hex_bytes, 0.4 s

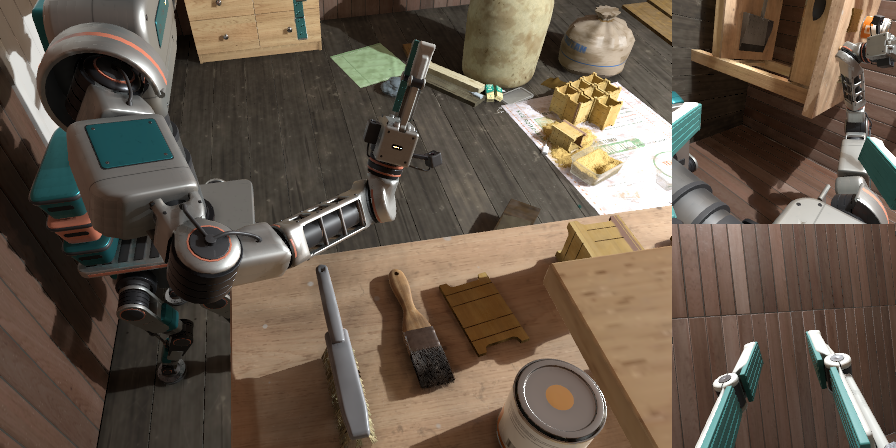R 121 419 780, 30 -86 41, -5 42 91, 46. L -105 551 1207, 13 53 -84, 8 -85 -52, 144. Camera 884, -3 72 69, 100 4 0

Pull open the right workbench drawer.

773BD875329078B287ADA800800800800800800000
